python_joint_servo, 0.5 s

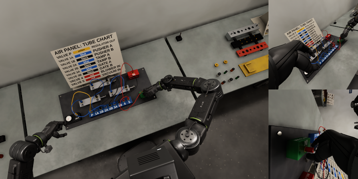R joints 65 70 -109 90 -10 36 6, 458 -289 64, 64 28 -72, -35 93 6, 14, tips 13 20 104, 13 58 105, 6 37 58, -9 35 52, -19 34 47. L joints 74 76 -57 117 112 -67 13, 431 217 380, -24 -34 -91, -82 58 0, 13, tips 13 -21 104, 13 -58 105, 5 -36 63, -8 -34 55, -18 -33 51. Torso joints 848. Base. Camera 157 -1 1220, 29 -19 -94, -56 -83 -1
right.servo_j([1.131, 1.228, -1.900, 1.564, -0.176, 0.631, 0.100])
right.gripper.move(0.014)
right.move_thumb(0.013, 0.020, 0.104)
right.move_index(0.013, 0.058, 0.105)
right.move_middle(0.006, 0.037, 0.058)
right.move_ring(-0.009, 0.035, 0.052)
right.move_little(-0.019, 0.034, 0.047)
left.servo_j([1.298, 1.325, -1.000, 2.045, 1.954, -1.170, 0.230])
left.gripper.move(0.013)
left.move_thumb(0.013, -0.021, 0.104)
left.move_index(0.013, -0.058, 0.105)
left.move_middle(0.005, -0.036, 0.063)
left.move_ring(-0.008, -0.034, 0.055)
left.move_little(-0.018, -0.033, 0.051)
torso.move(0.848)
base.move(0.000, 0.000, 0.000)

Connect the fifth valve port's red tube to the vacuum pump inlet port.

right.servo_j([1.222, 1.389, -1.928, 1.731, -0.303, 0.640, 0.226])
right.move_thumb(0.013, 0.021, 0.104)
right.move_index(0.013, 0.058, 0.106)
right.move_middle(0.006, 0.037, 0.062)
right.move_ring(-0.009, 0.035, 0.054)
right.move_little(-0.019, 0.034, 0.048)
left.gripper.move(0.014)
left.move_index(0.012, -0.058, 0.105)
left.move_middle(0.005, -0.036, 0.062)
left.move_little(-0.017, -0.032, 0.050)
